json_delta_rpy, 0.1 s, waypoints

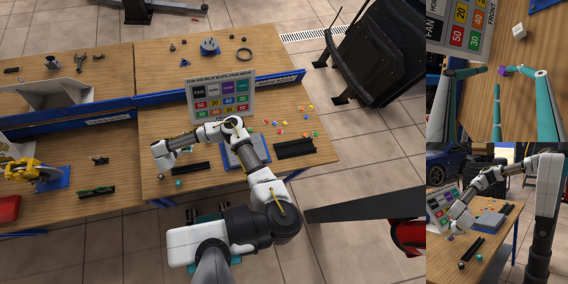R 556 52 68, 67 -37 -65, -57 31 -76, 50, tips 0 -31 199, 27 16 199, -27 16 199. Base. Camera 36 -13 1136, 40 -7 -91, -18 -98 0

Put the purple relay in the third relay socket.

{"arm": {"position": {"x": 2.1, "y": -8.6, "z": -3.6}, "rotation": {"roll": 0.1, "pitch": 0.1, "yaw": 8.5}, "thumb": {"thumb_x": 0.0, "thumb_y": 0.4, "thumb_z": 0.2}, "index": {"index_x": 0.7, "index_y": -0.3, "index_z": 0.0}, "middle": {"middle_x": -0.7, "middle_y": -0.3, "middle_z": 0.0}}, "base": {"forward": 0.0, "left": -0.5, "turn_left": 0.0}}
